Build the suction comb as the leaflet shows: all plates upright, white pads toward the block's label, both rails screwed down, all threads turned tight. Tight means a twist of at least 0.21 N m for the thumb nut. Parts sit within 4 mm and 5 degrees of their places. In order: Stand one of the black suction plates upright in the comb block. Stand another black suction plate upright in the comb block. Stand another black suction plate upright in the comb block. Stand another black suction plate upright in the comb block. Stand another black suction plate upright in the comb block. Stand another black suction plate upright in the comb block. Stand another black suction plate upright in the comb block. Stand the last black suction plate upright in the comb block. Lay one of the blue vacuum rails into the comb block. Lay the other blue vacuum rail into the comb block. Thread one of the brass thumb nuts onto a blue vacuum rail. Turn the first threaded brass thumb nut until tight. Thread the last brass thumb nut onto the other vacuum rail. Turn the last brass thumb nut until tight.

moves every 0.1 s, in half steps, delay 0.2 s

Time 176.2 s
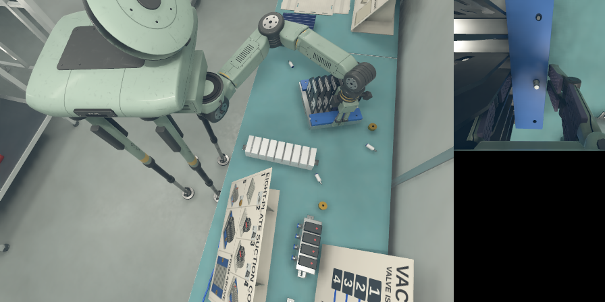C567 R584725376500600503508503400056e522669440

R500482500
R501476497
R502470493
R501468485
R501468478
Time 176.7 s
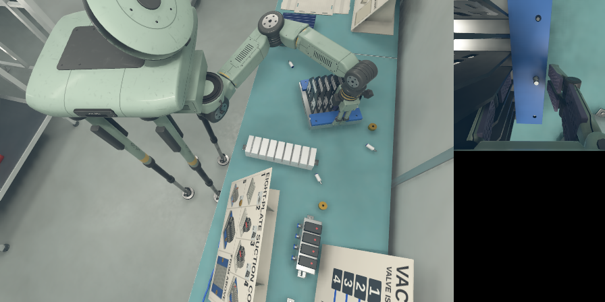C567 R584722376500600504508504400056e522668439

R501470472
R503480478
R500490489
R499498498
hold
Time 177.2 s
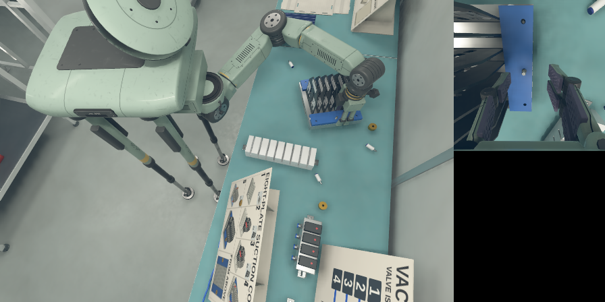C567 R584715371500600504508504400056e524663435

hold
R500494483
R498486463
R494480447500496500500
R493480443500488500500
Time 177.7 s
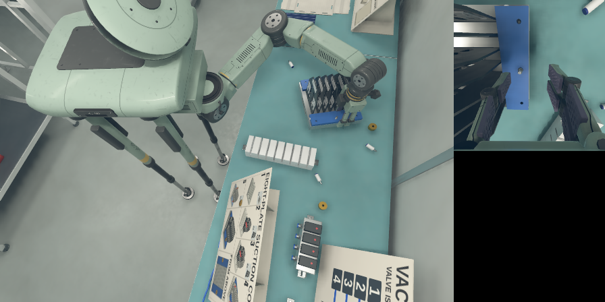C567 R584713368500600503508503400056e525663434

R492480439500478500500
R490484440500470500488
R484488436498466501500
R481490433497464499500
R477492429497464499500e516488461
